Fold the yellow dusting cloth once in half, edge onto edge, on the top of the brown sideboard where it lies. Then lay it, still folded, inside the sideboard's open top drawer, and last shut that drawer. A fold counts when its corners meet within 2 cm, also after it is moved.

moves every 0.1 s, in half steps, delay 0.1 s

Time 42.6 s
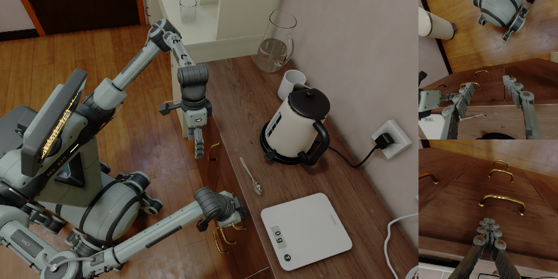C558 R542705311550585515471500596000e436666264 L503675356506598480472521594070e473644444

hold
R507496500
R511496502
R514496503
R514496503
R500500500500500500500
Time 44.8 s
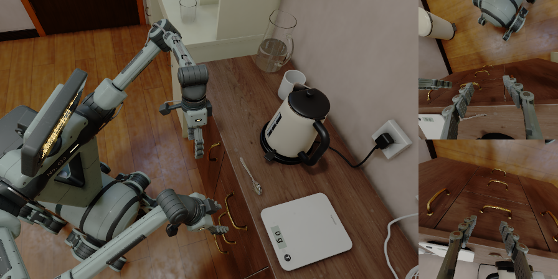C558 R523694305551585515471501596056e422660249 L503675356505598480472521594070e473644444

hold
hold
hold
hold
hold
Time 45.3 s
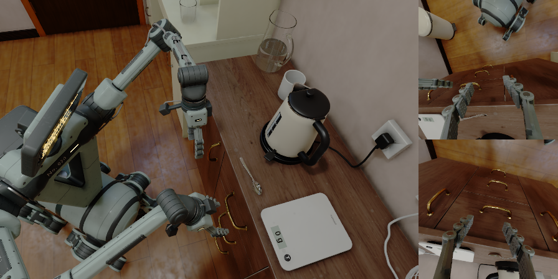C558 R522694305551585515471500596070e422660249 L503675356506598480472521594070e473644444

hold
hold
hold
hold
hold
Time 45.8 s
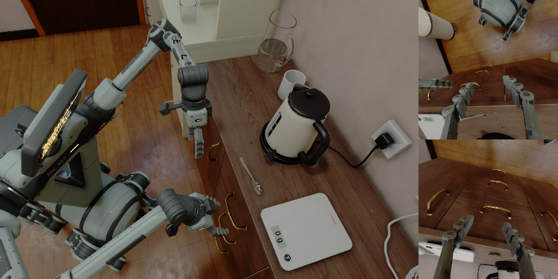C558 R522694305551585515471500596070e422660249 L503675356506598480472521594070e473644444

done
